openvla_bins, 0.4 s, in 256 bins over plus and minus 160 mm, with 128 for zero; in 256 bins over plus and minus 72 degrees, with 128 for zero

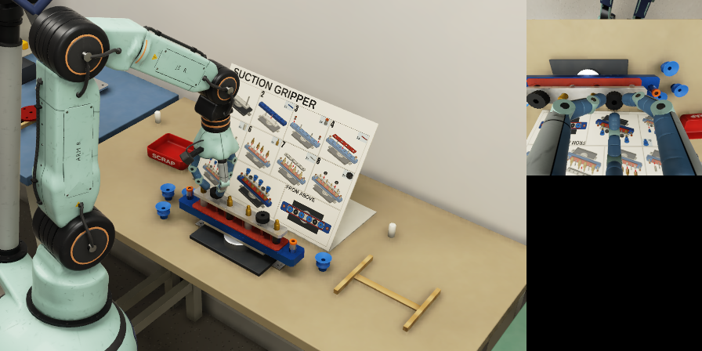R -101 20 1667, -2 82 57, -37 -54 76, 27, tips 0 -22 146, 19 11 146, -18 11 146. Base. Camera 1966, 2 -82 -58

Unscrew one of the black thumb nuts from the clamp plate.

128 128 128 126 203 181 49 128 128 128 128 128 128 128 128 128 128 128 128
